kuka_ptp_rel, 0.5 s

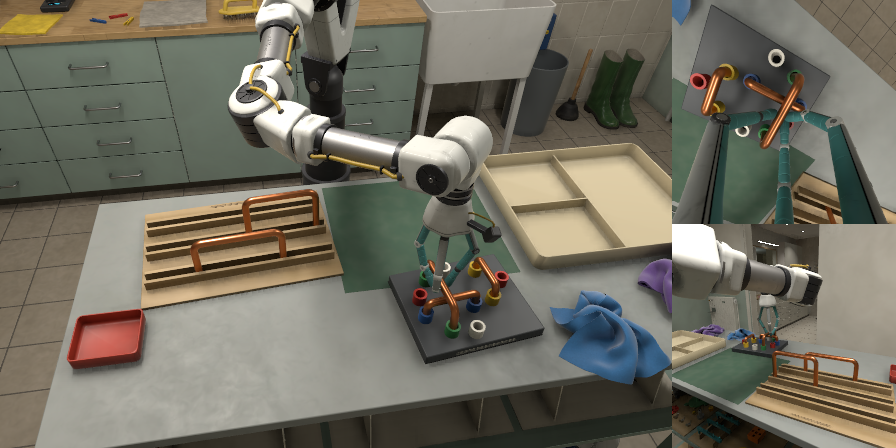R joints 56 69 -42 70 -110 96 -47, 542 -576 89, 5 -6 -100, -76 -65 0, 7, tips 0 -18 199, 5 4 199, -4 3 200. Torso joints 374. Base. Camera 647 -1203 814, -33 65 -69, 89 46 1

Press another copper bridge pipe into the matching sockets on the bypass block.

PTP_REL {A1 -0.21, A2 0.21, A3 0.00, A4 0.33, A5 0.19, A6 -0.09, A7 0.17}
GRIP(0.0)
SET_index({index_x 1.1, index_y 0.6, index_z -0.2})
SET_middle({middle_x -1.0, middle_y 0.6, middle_z 0.3})
